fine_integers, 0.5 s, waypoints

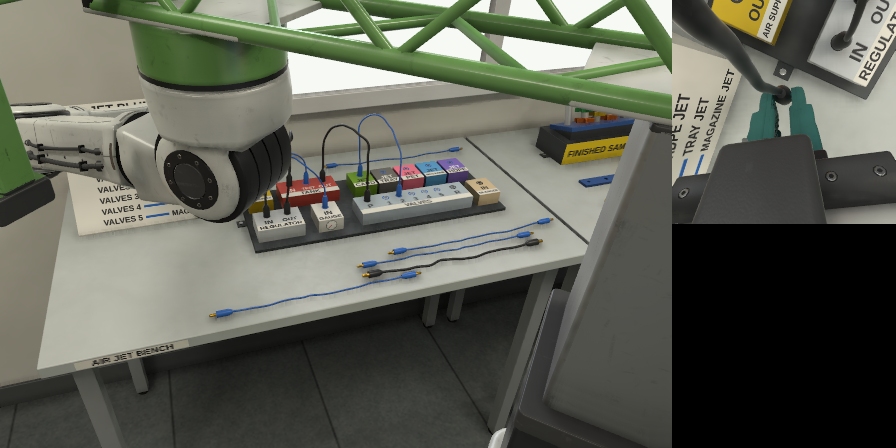R 691 -419 112, -7 -36 -93, -98 18 1, 15. Base. Camera -5 390 755, 37 -73 -57, -88 -47 2
69074,-41889,11248,18155,-21718,3362,1493,0,0,0

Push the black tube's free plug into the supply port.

70734,-52519,9412,15892,-20252,5335,0,-1,-3,-5
